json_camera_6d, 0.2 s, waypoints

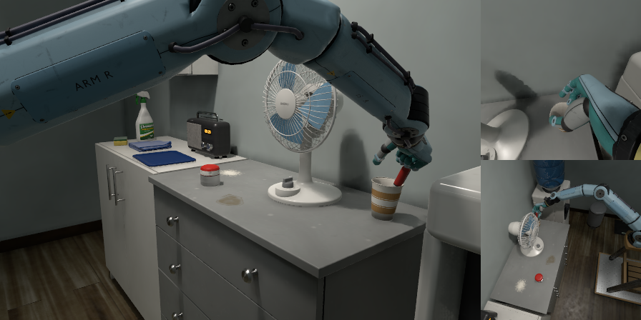R 345 -2 847, -22 50 84, 95 -7 29, 29, tips 15 17 125, 15 78 126, 6 43 74, -10 40 66, -21 39 59. Camera 477, -1 -98 -22
{"arm": {"position": [0.345, -0.002, 0.847], "rotation": [-0.205, -0.864, 0.459, 0.954, -0.072, 0.290], "gripper": 0.029, "thumb": [0.015, 0.017, 0.125], "index": [0.015, 0.078, 0.126], "middle": [0.006, 0.043, 0.074], "ring": [-0.010, 0.040, 0.066], "little": [-0.021, 0.039, 0.059]}}

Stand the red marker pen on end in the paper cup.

{"arm": {"position": [0.320, -0.040, 0.810], "rotation": [-0.205, -0.864, 0.459, 0.954, -0.072, 0.291], "gripper": 0.044, "thumb": [0.015, 0.006, 0.125], "index": [0.015, 0.088, 0.126], "middle": [0.006, 0.043, 0.074], "ring": [-0.010, 0.040, 0.066], "little": [-0.021, 0.040, 0.059]}}
